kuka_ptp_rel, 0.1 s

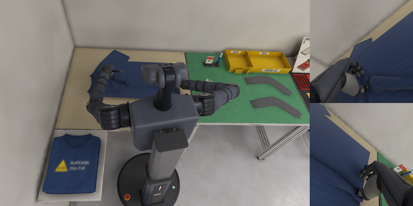R joints 47 58 -84 106 11 -56 87, 525 -288 24, 11 -2 -99, 98 -18 11, 31, tips 15 24 125, 21 69 125, 4 70 125, -13 70 122, -28 72 109. L joints 42 18 -38 58 28 -45 12, 712 189 25, 11 -2 -99, -98 18 -12, 30, tips 15 -24 124, 21 -69 125, 4 -70 125, -13 -70 122, -28 -72 109. Torso joints 779. Base. Camera -456 216 1338, 54 -19 -82, -21 -97 9

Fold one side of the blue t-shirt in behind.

R: PTP_REL {A1 -0.14, A2 -0.43, A3 0.27, A4 -0.88, A5 -0.83, A6 0.55, A7 0.37}
R: GRIP(30.7)
L: PTP_REL {A1 0.19, A2 -0.52, A3 0.09, A4 -1.17, A5 -0.49, A6 1.98, A7 -0.15}
